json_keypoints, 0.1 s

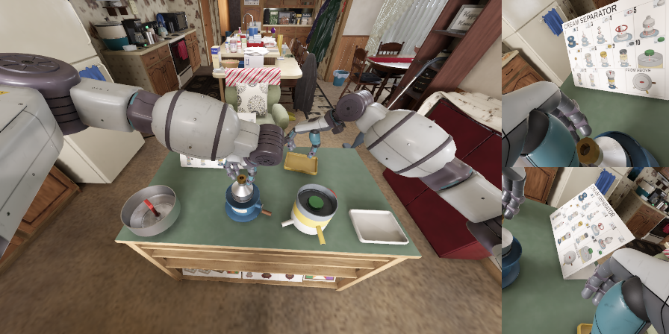R 739 -209 1012, 0 0 -100, 64 77 0, 62, tips 21 17 153, 29 99 154, 6 99 154. L 615 35 981, 0 0 -100, -64 -77 0, 42, tips 22 -26 153, 31 -90 155, 6 -87 155. Base. Head 0 45. Camera 190 0 1459, 71 0 -71, 0 -100 0
{"right": {"points": [739.0, -210.0, 1131.6, 712.9, -240.8, 1011.4, 765.4, -178.1, 1011.8], "thumb": [21.2, 16.9, 153.2], "index": [29.4, 99.2, 154.4], "middle": [5.9, 98.9, 154.2]}, "left": {"points": [614.3, 34.9, 1100.8, 594.7, 11.5, 980.7, 634.5, 59.0, 980.9], "thumb": [21.6, -26.0, 153.1], "index": [31.0, -89.6, 154.9], "middle": [5.5, -87.3, 154.5]}, "base": [0.0, 0.0, 0.000], "head": [0.002, 0.784]}

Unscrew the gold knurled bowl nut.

{"right": {"points": [738.8, -210.3, 1131.6, 712.8, -241.1, 1011.4, 765.3, -178.4, 1011.9], "thumb": [21.4, 17.2, 153.2], "index": [29.4, 99.3, 154.4]}, "left": {"points": [614.3, 34.9, 1100.7, 589.4, 5.3, 980.5, 639.7, 65.3, 980.8], "thumb": [21.7, -19.6, 152.9], "index": [30.0, -97.5, 154.4], "middle": [5.5, -96.7, 153.5]}}
